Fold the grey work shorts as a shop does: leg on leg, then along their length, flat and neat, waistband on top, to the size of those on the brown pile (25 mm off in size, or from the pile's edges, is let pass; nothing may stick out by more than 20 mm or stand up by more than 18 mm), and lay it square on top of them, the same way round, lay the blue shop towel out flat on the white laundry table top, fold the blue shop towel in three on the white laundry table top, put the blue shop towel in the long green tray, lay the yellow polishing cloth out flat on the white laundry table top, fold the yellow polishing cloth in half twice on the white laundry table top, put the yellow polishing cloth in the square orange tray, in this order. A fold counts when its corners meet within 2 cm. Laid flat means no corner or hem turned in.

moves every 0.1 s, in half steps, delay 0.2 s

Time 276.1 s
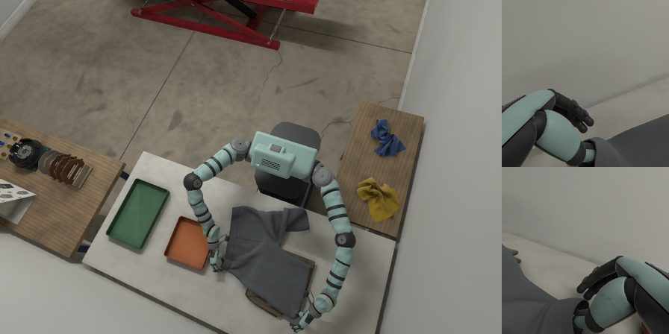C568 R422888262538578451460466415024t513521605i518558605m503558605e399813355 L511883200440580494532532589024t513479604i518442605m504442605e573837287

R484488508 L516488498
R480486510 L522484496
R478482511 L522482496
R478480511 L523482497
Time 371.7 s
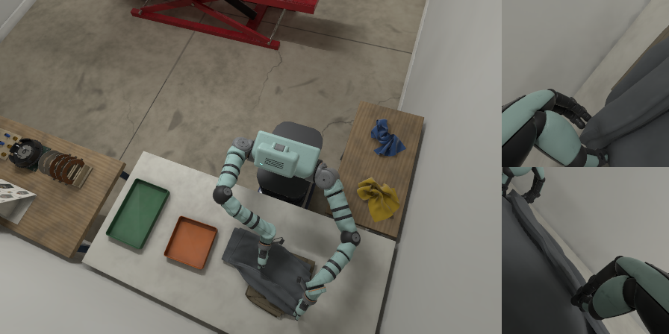C568 R475879261487592462472460413000t511541602i518537604m504540604e436811337 L517881213494599486549516586040t513487604i518434605m503435605e583855291

R484500465496490501500 L491496488494500502500
R482498460494490502500 L490496487494500502500t499500500
R480498459494492500500m501489494 L490496487494500502500
R480500459496492500500 L490496485493500503500
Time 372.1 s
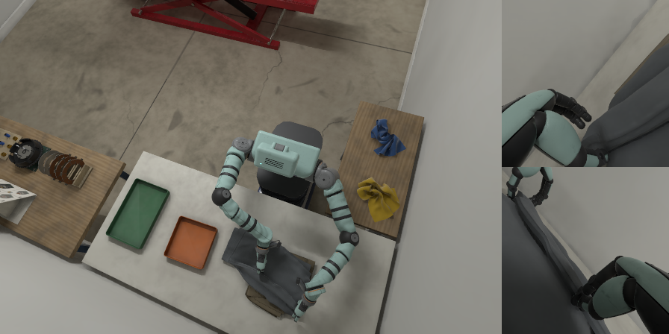C568 R473882255489591460479458412000t511541602i518537604m504540604e434816336 L516881210492598483549519585040t513488604i518434605m503435605e581856291

R480500460494492500500m501489494 L490496485493500505500
R481498462494492500500 L494496485494498502500
R484496465494492500500 L493498483494498502500
R483496468494492500500 L491498482493500503500
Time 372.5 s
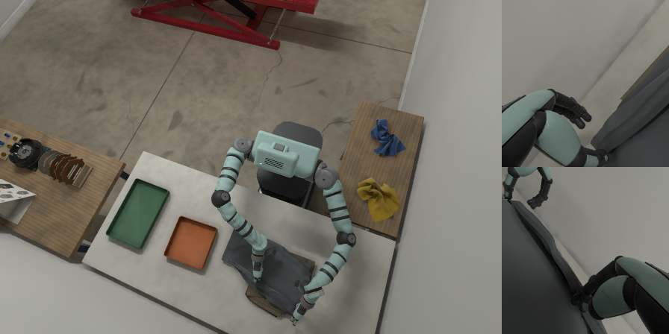C568 R468882245491589456484455412000t511541602i518537604m503539604e432821335 L514881206489597479548524584040t512488604i518434605m503435605e578857290

R482494466494492500500 L493498481493500503500
R482496466496492500500 L491500482494500502500
R481498467496492500500 L490500480494500502500
R478498466494494500500 L490498480
